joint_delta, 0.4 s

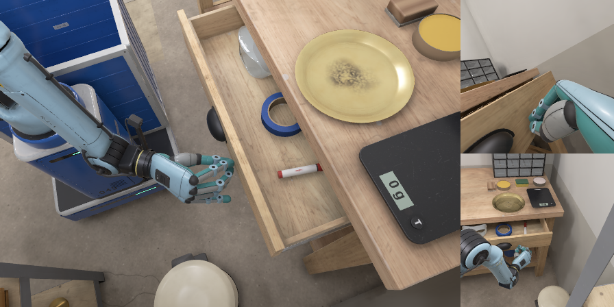R joints -35 -15 70 109 -22 -69 67, 622 419 745, 0 93 -37, 94 12 31, 0, tips 16 46 148, 26 57 149, 5 60 149, -15 61 145, -34 107 130. Camera 869 378 1370, -40 9 -91, 34 94 -6

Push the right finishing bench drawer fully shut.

R479509498487521508496500t501503499i500504500m500499499r499500500l500500500
